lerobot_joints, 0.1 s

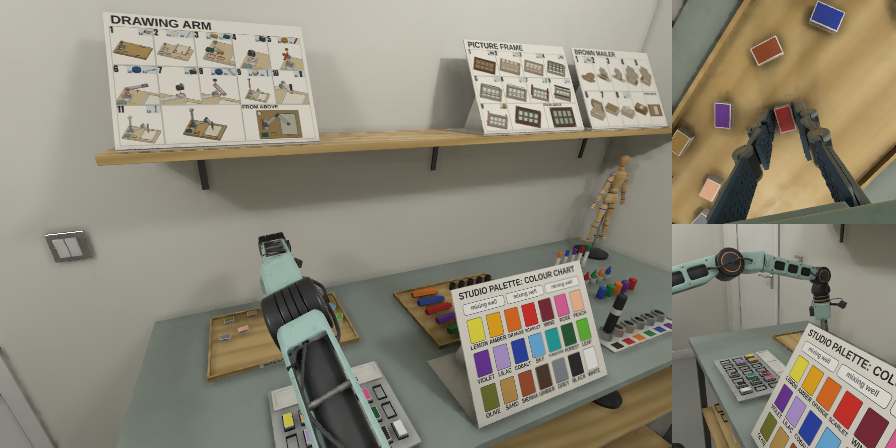R joints -9 70 -20 35 14 69 35, 760 8 32, 12 -10 -99, -60 -80 0, 26. Torso joints 343. Base. Camera 8 105 666, 87 -30 -39, -33 -95 0
{"j1.pos": -8.7, "j2.pos": 70.3, "j3.pos": -19.8, "j4.pos": 35.2, "j5.pos": 13.6, "j6.pos": 69.0, "j7.pos": 35.4, "grip.pos": 19, "t1.pos": 343.4, "forward.pos": 0.0, "left.pos": 0.0, "turn_left.pos": 0.0}

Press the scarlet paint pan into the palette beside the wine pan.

{"j1.pos": -8.6, "j2.pos": 70.1, "j3.pos": -19.8, "j4.pos": 35.3, "j5.pos": 13.6, "j6.pos": 69.0, "j7.pos": 35.3, "grip.pos": 17, "t1.pos": 343.4, "forward.pos": 0.0, "left.pos": 0.0, "turn_left.pos": 0.0}
